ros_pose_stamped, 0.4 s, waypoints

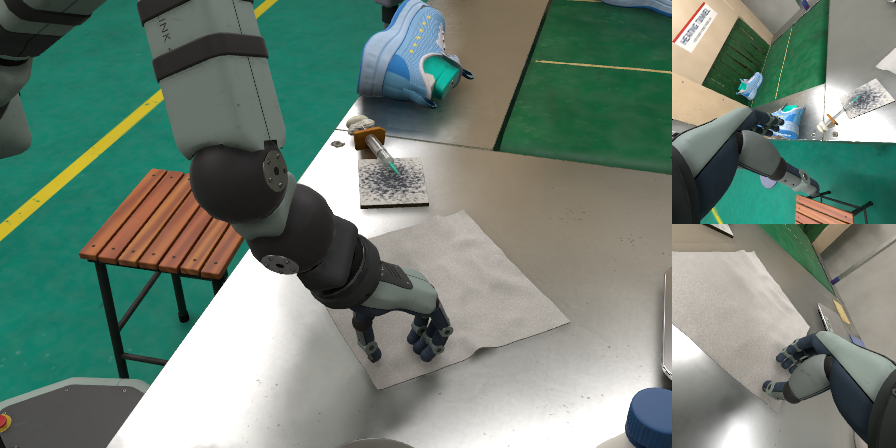R 388 -478 16, 0 1 -100, 100 -7 0, 30, tips 12 18 104, 18 61 105, 4 60 105, -10 61 102. L 434 -49 235, 0 0 -100, -100 0 0, 81, tips 13 10 103, 18 -89 104, 3 -89 105, -11 -90 102. Camera 130 -946 543, 32 75 -58, 90 -43 -5
right_pose: {position: {x: 0.3875, y: -0.4777, z: 0.0161}, orientation: {x: -0.732, y: -0.681, z: -0.001, w: 0.004}}
right_gripper: {position: 0.0299}
right_thumb: {thumb_x: 0.0125, thumb_y: 0.0179, thumb_z: 0.1045}
right_index: {index_x: 0.0175, index_y: 0.0605, index_z: 0.1051}
right_middle: {middle_x: 0.0036, middle_y: 0.0603, middle_z: 0.1051}
right_ring: {ring_x: -0.0104, ring_y: 0.0608, ring_z: 0.1023}
left_pose: {position: {x: 0.4338, y: -0.0487, z: 0.2355}, orientation: {x: 0.707, y: -0.707, z: -0.001, w: 0.000}}
left_gripper: {position: 0.0806}
left_thumb: {thumb_x: 0.0126, thumb_y: 0.0103, thumb_z: 0.1033}
left_index: {index_x: 0.0178, index_y: -0.0890, index_z: 0.1043}
left_middle: {middle_x: 0.0034, middle_y: -0.0895, middle_z: 0.1053}
left_ring: {ring_x: -0.0106, ring_y: -0.0901, ring_z: 0.1021}

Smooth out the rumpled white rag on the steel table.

right_pose: {position: {x: 0.3871, y: -0.4779, z: 0.0106}, orientation: {x: -0.732, y: -0.682, z: -0.002, w: 0.004}}
right_gripper: {position: 0.0300}
right_thumb: {thumb_x: 0.0121, thumb_y: 0.0182, thumb_z: 0.1045}
right_index: {index_x: 0.0176, index_y: 0.0603, index_z: 0.1053}
left_pose: {position: {x: 0.4337, y: -0.0487, z: 0.2355}, orientation: {x: 0.707, y: -0.707, z: -0.001, w: 0.000}}
